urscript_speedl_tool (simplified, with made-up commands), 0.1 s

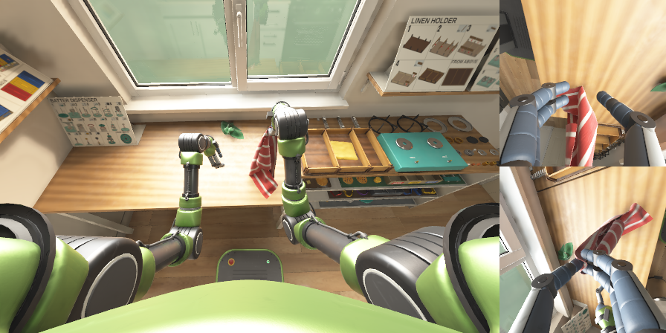R 96 494 489, -7 90 42, -2 42 -91, 0, tips 0 -5 146, 12 6 147, -12 5 147. L -146 684 462, 31 95 0, -9 3 100, 40, tips 0 29 146, 12 -28 146, -12 -28 146. Base. Head 0 58. Camera 1654, 0 85 53, 100 0 0

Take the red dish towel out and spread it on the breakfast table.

right: speedl(in_tool([-0.009, -0.047, -0.108, 0.00, 0.00, 0.00]), a=5)
right: rq_move(255)
right: set_thumb([0.000, 0.000, 0.000])
right: set_index([0.000, 0.000, 0.000])
right: set_middle([0.000, 0.000, 0.000])
left: speedl(in_tool([-0.034, -0.007, -0.113, 0.00, 0.00, 0.00]), a=5)
left: rq_move(173)
left: set_thumb([0.000, 0.000, 0.000])
left: set_index([0.000, 0.000, 0.000])
left: set_middle([0.000, 0.000, 0.000])
set_base([0.000, 0.000, 0.00])
set_head([0.00, 0.00])
